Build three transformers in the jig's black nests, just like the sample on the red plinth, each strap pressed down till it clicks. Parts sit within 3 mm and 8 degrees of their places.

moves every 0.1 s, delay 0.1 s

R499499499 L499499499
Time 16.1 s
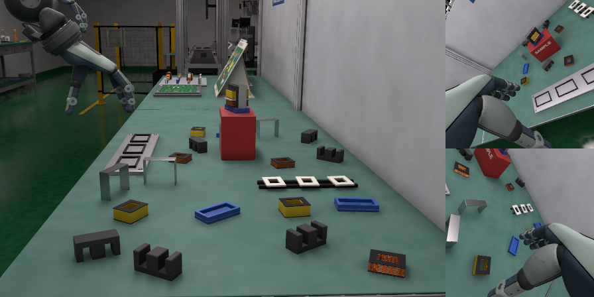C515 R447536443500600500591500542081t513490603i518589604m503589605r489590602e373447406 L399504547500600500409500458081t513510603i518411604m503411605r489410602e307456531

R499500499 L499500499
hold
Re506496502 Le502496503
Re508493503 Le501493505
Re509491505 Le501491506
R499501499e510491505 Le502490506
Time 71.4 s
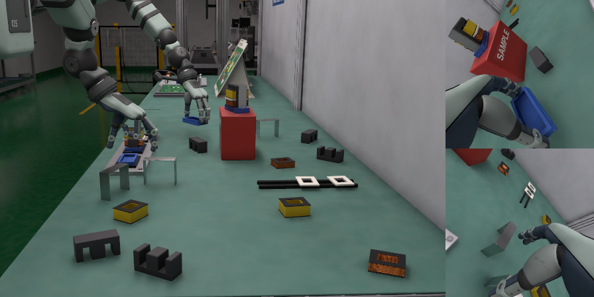C515 R453564482500600501599500489081t512491604i520588605m505588605r492534555e417462440 L477570593500600500436500577073t512505605i520420606m505419605r491465549e417471632

R516501439499508500500 L462496489500518500500
R517501438499508500500 L462496488500518501500
R518500439500508499500e475510481 L463496489500518501500
R518501439500508499500e481510486 L463496490500517500500
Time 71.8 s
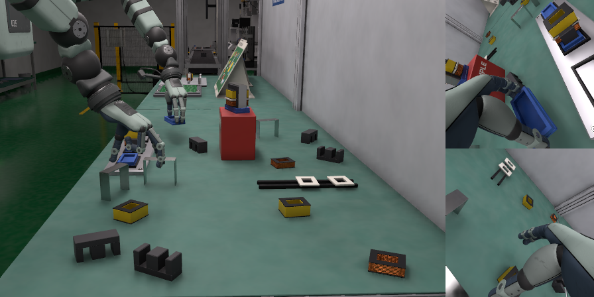C515 R461564456500600501598501478081t512491604i520588605m505588605r492534555e401465426 L461568588500600500458500591073t512505605i520420606m505419605r491465547e414466634

R517501440499508500500e490510492 L463498490499516500500
R516499441499507500500 L463501490500516501500
R515498442499507500500 L465506491500515501500e501501499
R516498441499507500500 L473514493500512500500e505509497
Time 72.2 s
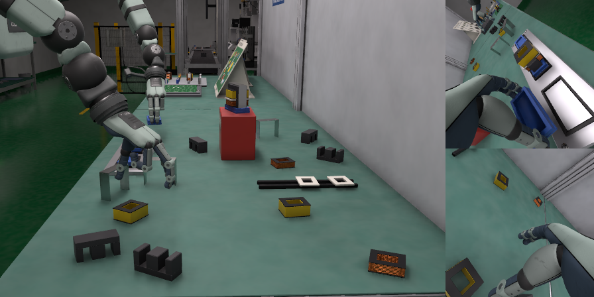C515 R468565431500600501595500467081t512491604i520588605m505588605r492534555e395469421 L446568583500600500481500598073t512505605i520420606m505419605r491465547e413462634

R516499441500507500500 L482520497500509500500
R515503445500506499500 L491518499
R513508451499505499500 L496512500
R509514464499504500500 L498506501499500500500
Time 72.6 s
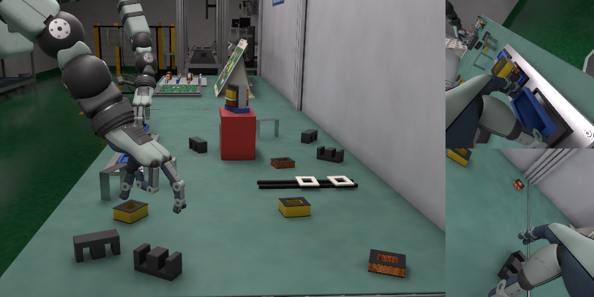C515 R476565406500600501591501459081t512491604i520588605m505588605r492534555e398472422 L438575581500600501495499600073t512505605i520420606m505419605r491465547e416466632

R505518477499503500500
R502517490
R500513497500501499500 L499499501
R499506500
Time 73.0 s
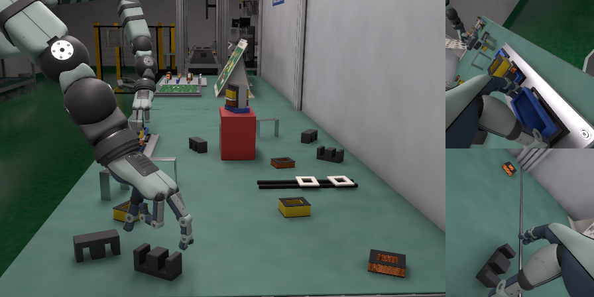C515 R479573395499600500589501455081t512491604i520588605m505588605r492534555e405479426 L438576581500600500495500600073t512505605i520420606m505419605r491465547e416468632

hold
hold
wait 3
R498498502 L500500502
hold
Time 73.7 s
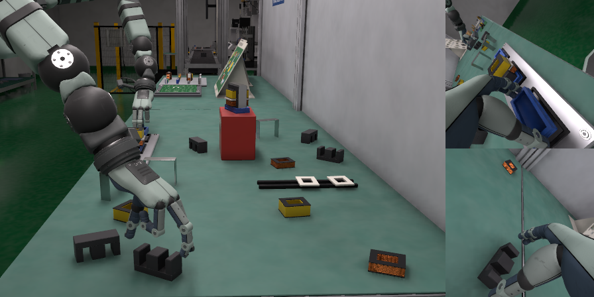C515 R479575395500600500589500454081t512491604i520588605m505588605r492534555e405481426 L438576581500600500495500600073t512505605i520420606m505419605r491465547e416467632

L499500502
R499498501
Lt502477502i499513501m500512500r500499500
hold
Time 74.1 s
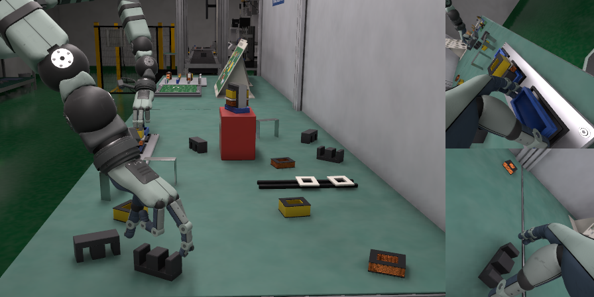C515 R479574395500600500589500454081t512491604i520588605m505588605r492534555e405480426 L438577582500600500495500600073t512505605i520420606m505419605r491465547e416468632

L499501500501500502500
L499503500501499503500
L499504500
L499504501500500501500
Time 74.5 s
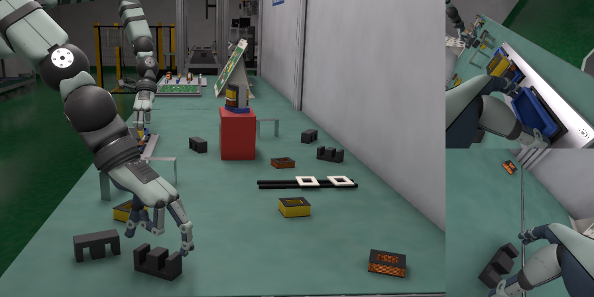C515 R479574395500600500589500454081t512491604i520588605m505588605r492534555e405480426 L438578581497600501494499600073t513505605i520420606m505420605r491464547e417468632

L499503501
L499503501
L499503500
L499504500
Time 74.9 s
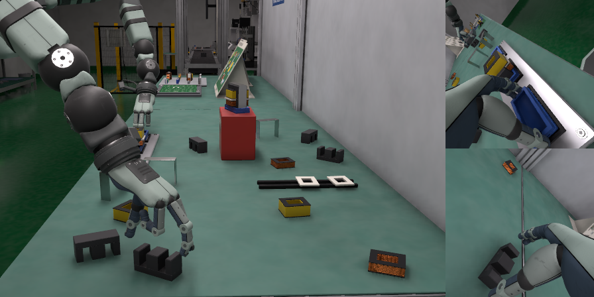C515 R479574395500600500589500454081t512491604i520588605m505588605r492534555e405480426 L438579581496600501494499600073t513505605i520420606m505420605r491464547e417470631

Lt500477502
L499499501
hold
L499500501
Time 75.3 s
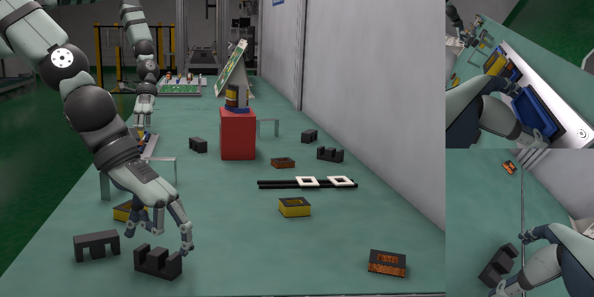C515 R479574395500600500589500454081t512491604i520588605m505588605r492534555e405480426 L438579581497600501494499600073t513505605i520420606m505420605r491464547e417470631

hold
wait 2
R499500501t500503501i500499500 Lt500478502i499512501
R498506501t500506501i500495501m500496500 Lt500490502i499506501m500505500
R498513501t500509501i500491501m500493500 L498501502t500501500i500499500m500500501
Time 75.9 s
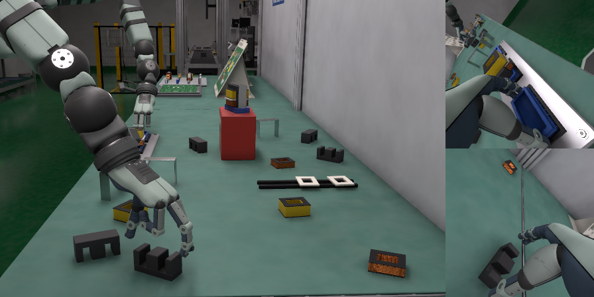C515 R479575395500600500589500454081t512492604i520587605m505588605r492534555e405481426 L438580581497600501494499600073t513505605i520420606m505420605r491464547e418470631

R499513501t500511500i500489500m500490500 Lm500499500
R500509501t500510500i500489500m500489500 Li500499500m500499500
R499504501t500508500i500492500m500489500 L499500501t500499500i500499500m500499500
Rt501506501i500499501m500499500 L499498501t500501500i500498500m500498500
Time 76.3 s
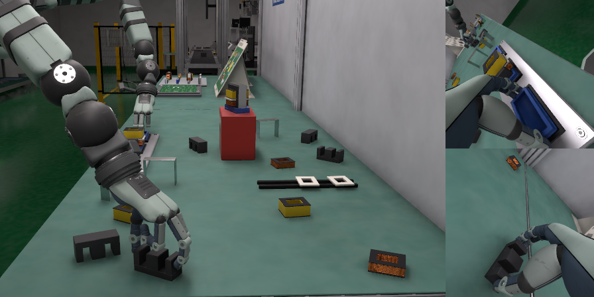C515 R479580395500600500589500454062t512502605i520576605m505577605r492534555e407485427 L438580581497600500494499600077t513507604i520418606m505419605r491464547e417470631

Rt501515501i499495501m500497500r500500498 L499496501500500500500t500502499i500497500m500493500r500500501
Rt502524499i499491500m500493499 L500492501t500503499i500495499m501492500r500501504
Rt501522499i499490500m500492499r500500497 L503485500499499500500i500495499r500502505
R499498501t501523498i499488500m500490499 L506478498499497500500m500498500r500502506
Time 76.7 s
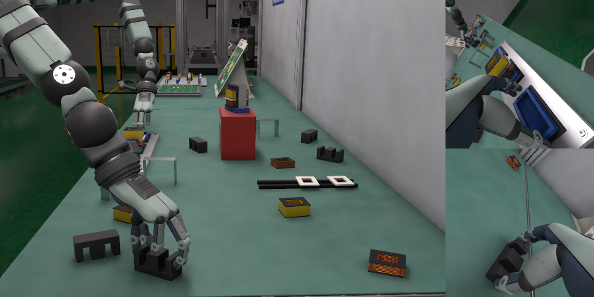C515 R479580395500600500589500454060t512504605i520576606m505577605r492534554e407485428 L438577582496600500494499600081t513509604i520414605m505411605r491464549e417469631

R499494501m500489499r500500498 L512479494500495499500
R498489502500499500500t502522498r500500498 L518483491500495499500r500501503
R497480508500495499500r500500498 L521488490500494500500
R494473517500491499500 L522491491500494500500
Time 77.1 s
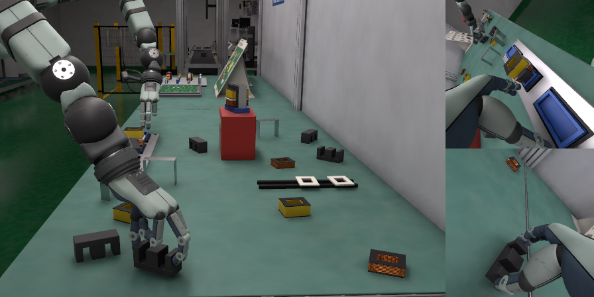C515 R479578395500600501590501456060t512504605i520576606m506576605r492534551e407483427 L445570579497600500488500599081t513510603i520411604m505410605r491466554e416464631

R489473533500485500500r500500498 L522494491500493499500r500500501
R484478547500481500500 L522495489500493499500
R482485557500477500500 L523496489500493499500
R482489560500475500500t501522498r500501499e482491492 L524497489500493499500
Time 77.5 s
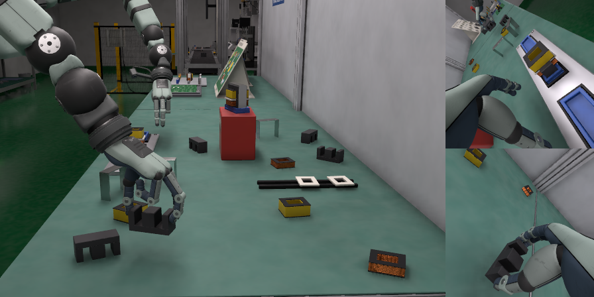C515 R474568410501600500597500477060t513504605i520576606m506576605r492534549e398473422 L455567574497600500478500597081t513510603i520411604m505410605r491466555e418464627

R483491562500473500500 L524497490500493499500
R482492562500471500500 L523497490500493499500
R482491562500470500500r500501499 L523496490500493499500
R482491561500470500500 L523497490500493499500
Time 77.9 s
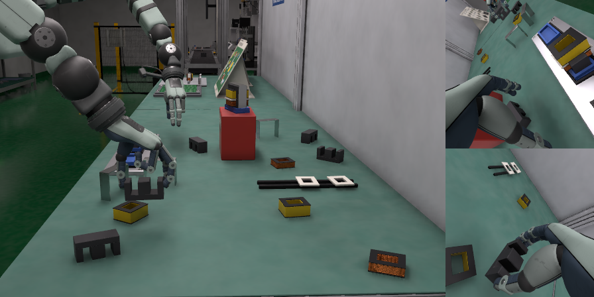C515 R467565436500600500599500517060t513504605i520576606m506576605r492535548e391469419 L465566569498600500468500595081t513510603i520411604m505410605r491466556e421466623

R483491561500470500500e510489507 L523498490500494499500
R483491561500469501500e516491510 L523500490500494499500
R482491562501469500500 L523502489500494499500
R481492562501469500500 L521506489500494499500
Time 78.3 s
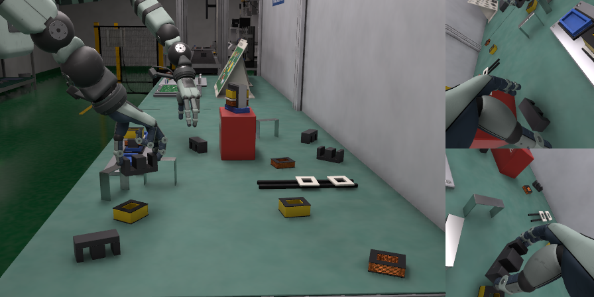C515 R460562461500600500582500558060t513504605i520576606m506576605r492535547e394465422 L475566565499600500459500591081t513510603i520411604m505410605r491466556e424468617

R480490562500469500500 L517512491500494499500
R480488562500470500500 L513517494500495499500
R481489562500471500500 L506517498
R483491562500472500500 L501513500500499500500
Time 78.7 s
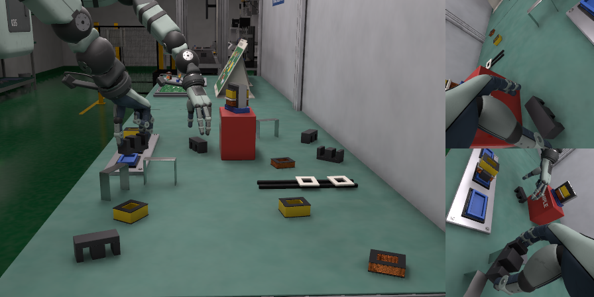C515 R452559486500600500549500587060t513504605i520576606m506576605r492535547e404459430 L483572561500600500453500588081t513510603i520411604m505410605r491466556e427475611

R483494562500473500500 L499507501
R483498561501475500500e533500539
R484510551501478500500e531510537
R486521538500482500500e528518534
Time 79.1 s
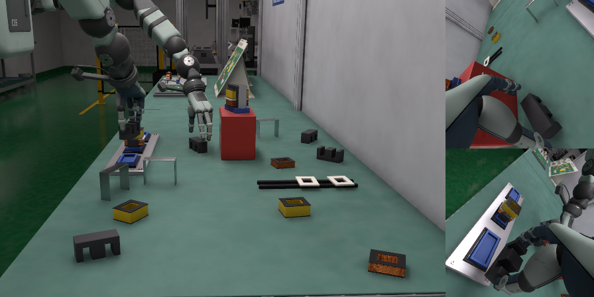C515 R445557512500600500513500599060t513504605i520576606m506576605r492535547e418456445 L483574561499600500452500588081t513510603i520411604m505410605r491466556e427478610

R491527522500487500500
R495526510501491500500
R497520502
R498512500t500522498i500488500m499490499r499501499
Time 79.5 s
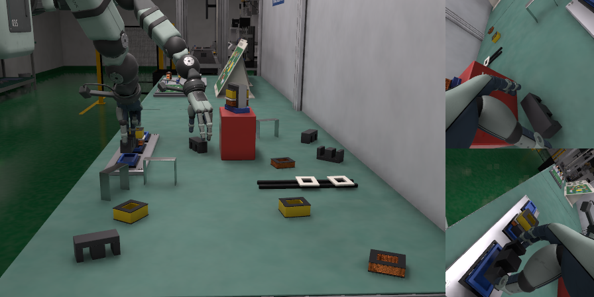C515 R442569520500600501495499600060t513504605i519576606m506576605r492535547e427463456 L483575561500600500452500588081t513510603i520411604m505410605r491466556e427478610

R499505499500500499500 L498499500
hold
hold
hold
hold
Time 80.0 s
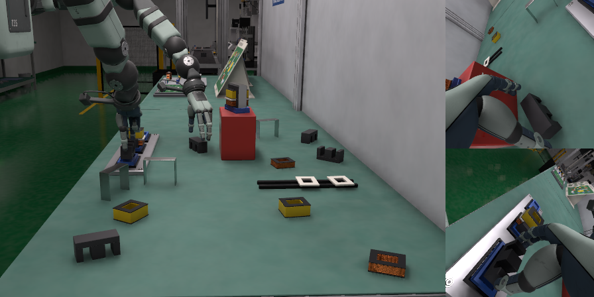C515 R442571520500600501495499600060t512504605i520576606m505576605r491536546e428466457 L483575561500600500452500588081t513510603i520411604m505410605r491466556e427478610

hold
R500499500
L498499500
hold
L499499500
hold
R498499500
R497499499499500498500
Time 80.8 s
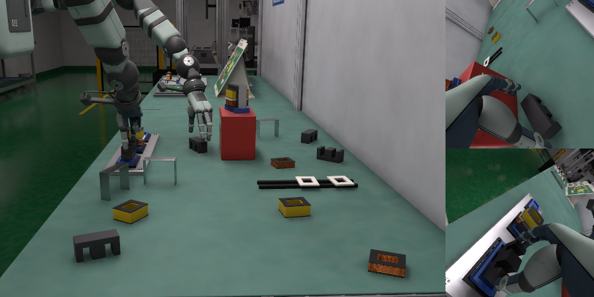C515 R442571520500600501495499600060t512504605i520576606m505576605r491536546e428466457 L483574561500600500452500588081t513510603i520411604m505410605r491466556e427478610

R495499498499501496500
R496499498
R498501499
R500503500
